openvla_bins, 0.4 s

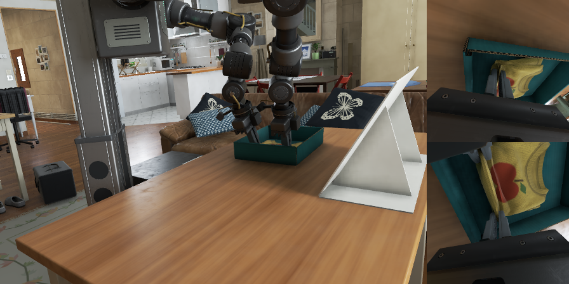R 238 18 1070, 20 84 50, 51 -52 69, 6. L 147 9 1131, 38 85 36, 51 -52 69, 6. Base. Camera 338, -8 -97 -24

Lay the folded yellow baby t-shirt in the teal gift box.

133 130 135 145 129 117 13 133 130 136 145 129 117 12 128 128 128
